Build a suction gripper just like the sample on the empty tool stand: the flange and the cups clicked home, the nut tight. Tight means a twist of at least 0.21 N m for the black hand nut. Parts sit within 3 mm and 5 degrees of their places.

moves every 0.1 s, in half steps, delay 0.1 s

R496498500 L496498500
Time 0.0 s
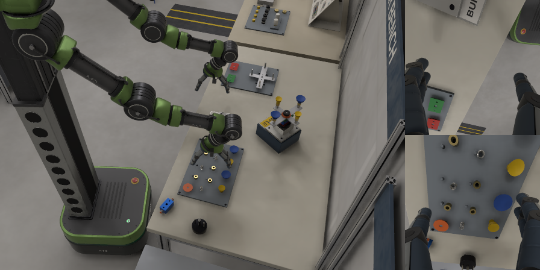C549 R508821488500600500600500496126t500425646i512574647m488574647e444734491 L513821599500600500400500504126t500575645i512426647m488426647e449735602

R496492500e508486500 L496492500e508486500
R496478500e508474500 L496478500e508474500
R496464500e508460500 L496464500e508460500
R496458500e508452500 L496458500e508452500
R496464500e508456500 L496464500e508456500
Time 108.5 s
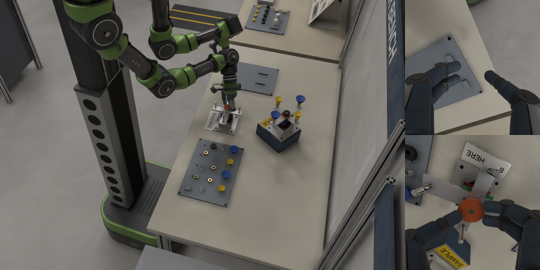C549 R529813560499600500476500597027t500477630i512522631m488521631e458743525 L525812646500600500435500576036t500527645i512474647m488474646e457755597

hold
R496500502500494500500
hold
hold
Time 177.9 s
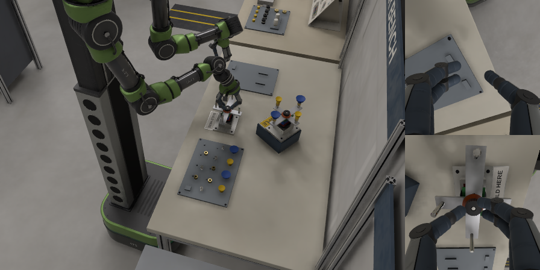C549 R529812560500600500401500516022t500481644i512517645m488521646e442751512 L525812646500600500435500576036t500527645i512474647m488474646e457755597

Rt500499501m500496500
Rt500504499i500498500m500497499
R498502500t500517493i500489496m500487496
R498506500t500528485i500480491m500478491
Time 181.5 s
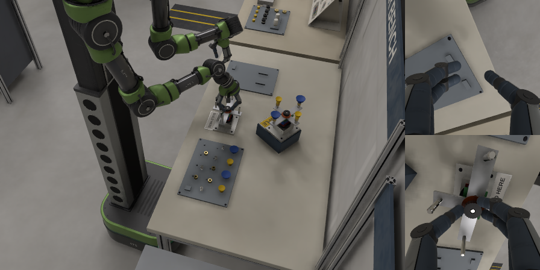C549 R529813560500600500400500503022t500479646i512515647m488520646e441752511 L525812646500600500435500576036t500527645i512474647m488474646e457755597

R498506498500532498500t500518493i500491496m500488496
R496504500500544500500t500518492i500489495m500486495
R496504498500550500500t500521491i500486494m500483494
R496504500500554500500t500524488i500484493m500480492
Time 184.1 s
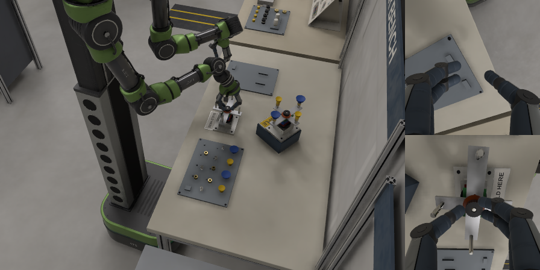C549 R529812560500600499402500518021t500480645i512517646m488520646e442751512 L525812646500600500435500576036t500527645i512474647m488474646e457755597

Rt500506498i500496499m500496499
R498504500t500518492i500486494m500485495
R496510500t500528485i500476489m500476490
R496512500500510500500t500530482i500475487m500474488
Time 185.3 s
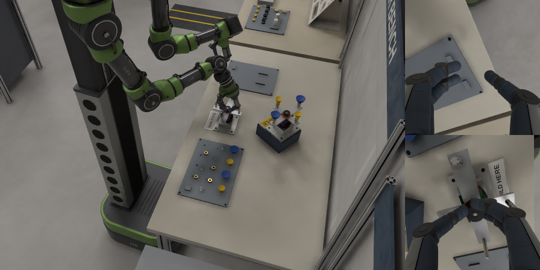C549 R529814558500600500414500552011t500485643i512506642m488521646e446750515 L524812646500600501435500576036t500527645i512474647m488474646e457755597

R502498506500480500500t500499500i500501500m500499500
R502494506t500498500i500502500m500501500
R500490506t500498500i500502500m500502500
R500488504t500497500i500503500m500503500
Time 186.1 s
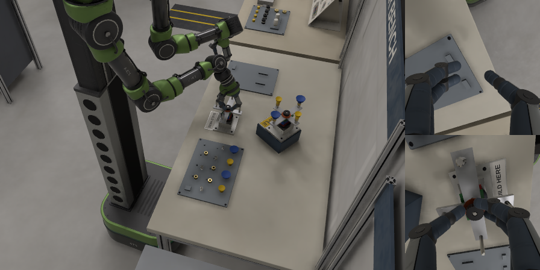C549 R529813559499600500410500543020t500481643i512511643m488525647e445750515 L525812646500600500435500576036t500527645i512474647m488474646e457755597

hold
Rt500499502i500504504m500497500
R498500502t500500502i500503504m500495500
R496502502500500498500i500501503
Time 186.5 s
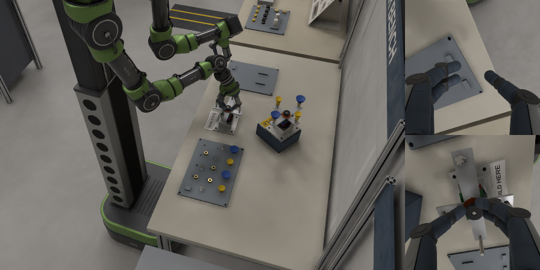C549 R529812559500600500410500544020t500481644i512513645m488522647e445750515 L525812646500600500435500576036t500527645i512474647m488474646e457755597

Rt500497501i500503501m500495500
R496504500t500509497i500493497m500493498
Rt500520491i500485493m500486494
Rt500525488i500482492m500483493
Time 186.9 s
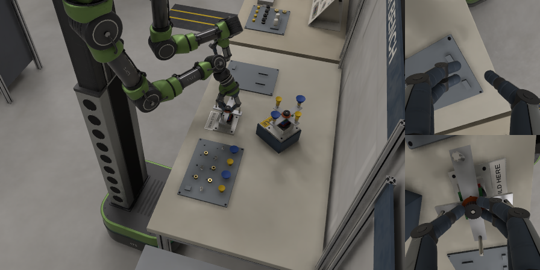C549 R529813560500600500410500544017t500482644i512513646m488519646e445750515 L525812646500600500435500576036t500527645i512474647m488474646e457755597

Rm500482493
Ri500482493m500480493
Rt500522489i500482492m500479492
Rt500523489i500482492
R498504500t500527486i500478490m500475490
R498514500t500528485m500475489
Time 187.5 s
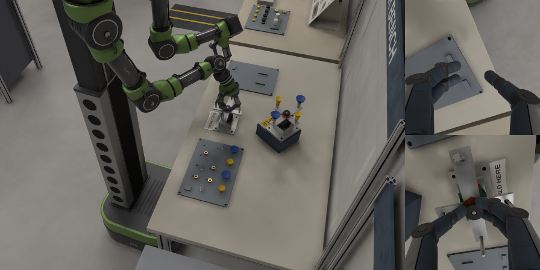C549 R529813560500600500410500544016t500483643i512512645m488520646e445750515 L525812646500600500435500576036t500527645i512474647m488474646e457755597

R498520498t500529484i500477489m500474488
R496526498t500527485i500484492m500472487
R496530500i500486493m500471487
R496532500i500483491m500473490
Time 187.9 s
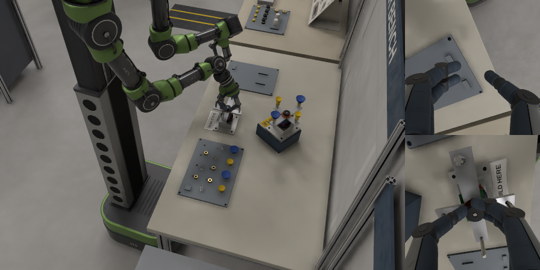C549 R529814559500600500410500544011t500485642i512506643m488521645e445750515 L524812646500600501435500576036t500527645i512474647m488474646e457755597

R496534502
R496534502
R496530502
R496520502
R496512502
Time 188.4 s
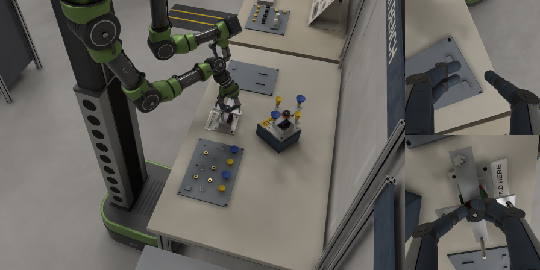C549 R529814559501600501410500544011t500485642i512506643m488521644e445750515 L524812645500600501435500576036t500527645i512474647m488474646e457755597

R496504502
R496498502
R496494502
R496494502
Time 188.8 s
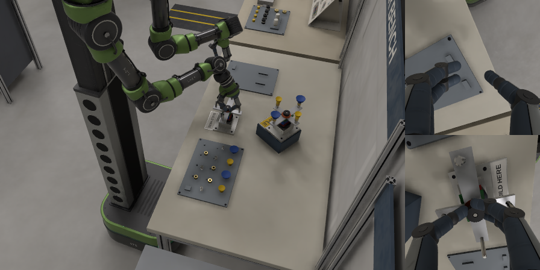C549 R529814559500600501410500544011t500486642i512505643m488521645e445750515 L524812646500600500435500576036t500527645i512474647m488474646e457755597

hold
R496496500t500524487i500489494m500469487
Rt500519490i500497499
Rt500514494i500502502m500471489
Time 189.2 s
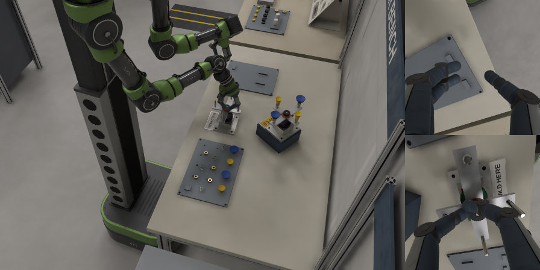C549 R529813560500600500410500543003t500489641i512494638m488525647e445750515 L525812646500600500435500576036t500527645i512474647m488474646e457755597

R498498498t500513495m500472490
hold
Rm500474490
Rt500507497i500501500m500487496
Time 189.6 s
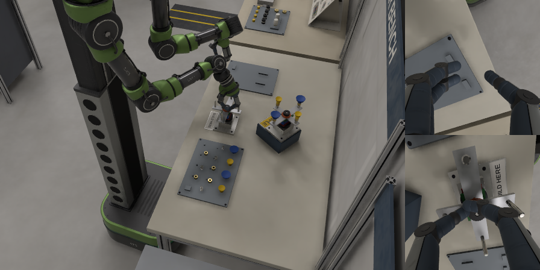C549 R529813560500600500410500543004t500488642i512495638m488524647e445750515 L525812646500600500435500576036t500527645i512474647m488474646e457755597

R498496500t500500499i500500499m500500501
Rt500498500i500502500m500501500
R498494500t500497500i500503501m500502500
Rt500497500i500505501m500503499
R496496498t500493501i500515504m500504499
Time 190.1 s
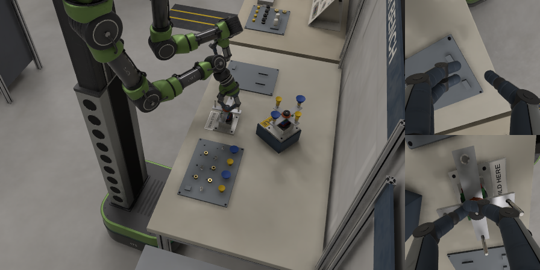C549 R529813560500600500410500544009t500486643i512496638m488527648e445750515 L525812646500600500435500576036t500527645i512474647m488474646e457755597

Rt500492502i500524507m500502499
Ri500529508m500498500
Rt500496502i500528507m500495500
Ri500521503m500495500
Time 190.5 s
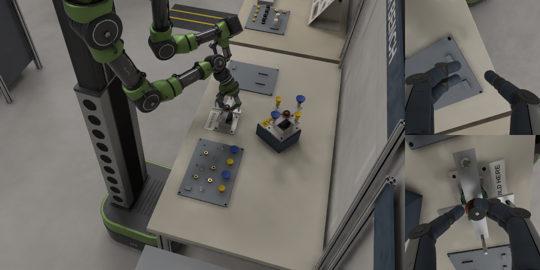C549 R529812560500600500410500544027t500478644i512516644m488529647e444750515 L525812646500600500435500576036t500527645i512474647m488474646e457755597

Rt500498501i500503501m500496500
Ri500494500
Ri500491499
hold
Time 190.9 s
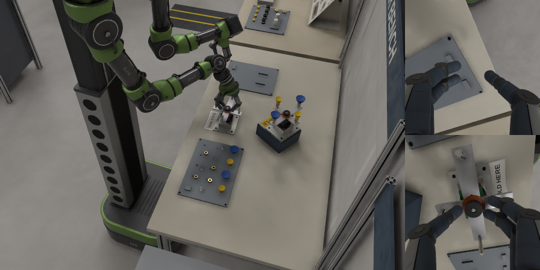C549 R529812560500600500410500543034t500476645i512529647m488524647e444750515 L525812646500600500435500576036t500527645i512474647m488474646e457755597

R498500500
R500502502i500499500
R502502502
R502504502
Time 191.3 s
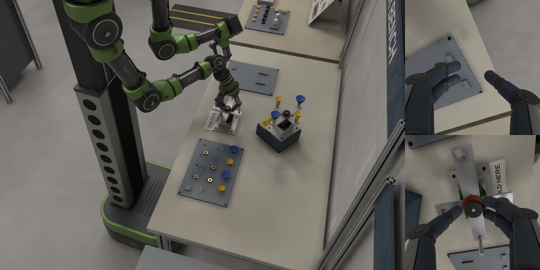C549 R529813560500600500410500544031t500475646i512524646m488524647e445750515 L525812646500600500435500576036t500527645i512474647m488474646e457755597

hold
hold
hold
Rt500505500i500495500m500494500
hold
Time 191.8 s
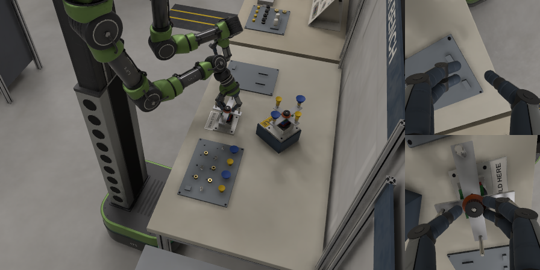C549 R529813560500600500410500544031t500475646i512524647m488523647e445750515 L525812646500600500435500576036t500527645i512474647m488474646e457755597

Rt500505500i500495500m500494500
Rt500505500i500498500m500494500
Rt500502499m500497499
Rt500515494i500488496m500488495
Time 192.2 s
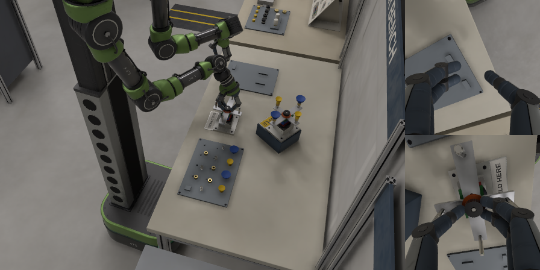C549 R529813560500600500410500543022t500481646i512520647m488518648e445750515 L524812646500600500435500576036t500527645i512474647m488474646e457755597

Rt500524488i500480492m500480491
hold
R498498498502498500500t500523489i500480492m500480492
R498498498502496500500t500525487i500477490m500478490
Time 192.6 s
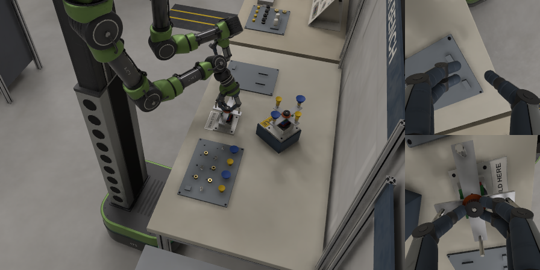C549 R529813560500600500410500543018t500483644i512519646m488517646e445750515 L525812646500600500435500576036t500527645i512474647m488474646e457755597

R498498498500494500500t500528485i500475489m500475489
R498498500500492500500t500530483i500473488m500474488
hold
Rt500529484
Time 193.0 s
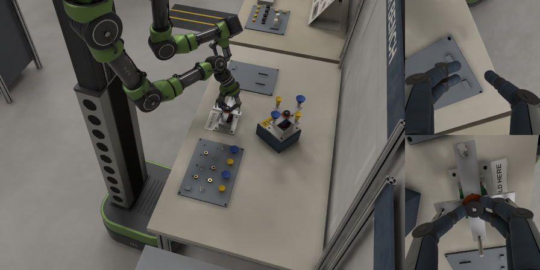C549 R529814560500600500408500540017t500484644i512519646m488516646e445750515 L525812646500600500435500576036t500527645i512474647m488474646e457755597

R498498498500498498500t500526487i500475489m500477490
Rt500521491i500480492m500482493
Rt500520491
hold
hold
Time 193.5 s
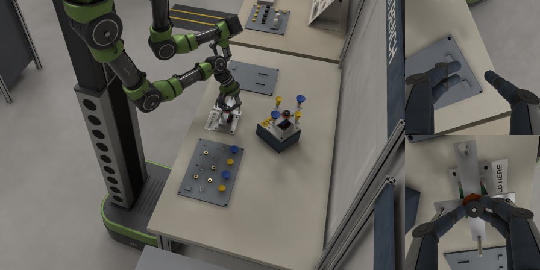C549 R529813560500600500408500539017t500483644i512519646m488516646e445750515 L525812646500600500435500576036t500527645i512474647m488474646e457755597

R496498498500496500500
R496498500500492500500
R498498500500492500500
hold
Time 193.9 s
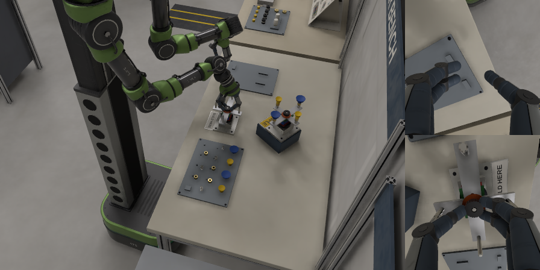C549 R529813560500600500407500537017t500483644i512519646m488516646e444750514 L525812646500600500435500576036t500527645i512474647m488474646e457755597

R498498498
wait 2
R496502498
R496506498
R496514498
R496520498t500522490i500479491m500481492
